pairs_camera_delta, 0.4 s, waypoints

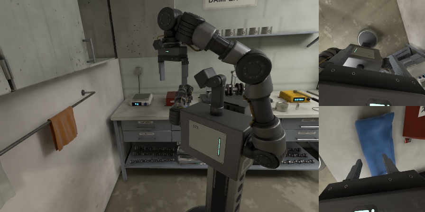R 301 -2 1785, 6 82 58, -2 -58 82, 59. L 52 -103 652, 5 93 36, -64 -24 72, 110. Camera 1611, -6 -93 -36

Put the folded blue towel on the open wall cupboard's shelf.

R: position x=+1 y=+31 z=+13 rotation rx=-0.3 ry=+0.2 rz=-0.3 | L: position x=+0 y=+0 z=+0 rotation rx=+0.0 ry=+0.0 rz=+0.0
